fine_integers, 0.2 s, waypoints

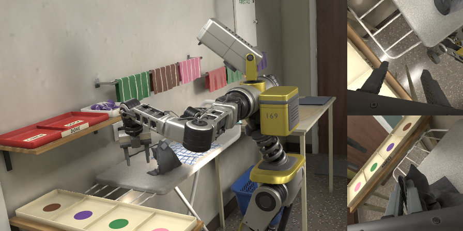R 362 219 1001, 23 86 -46, 80 -44 -42, 8. L 314 442 1030, 13 -16 -98, -76 -65 1, 60. Base. Camera -568 1483 1513, 55 -80 -24, -84 -54 -10
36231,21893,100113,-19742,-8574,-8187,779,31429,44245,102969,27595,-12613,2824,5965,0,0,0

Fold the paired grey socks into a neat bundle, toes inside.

35866,21639,103254,-18937,-9615,-9368,607,31410,44275,102954,27596,-12613,2823,5965,0,-1,-5
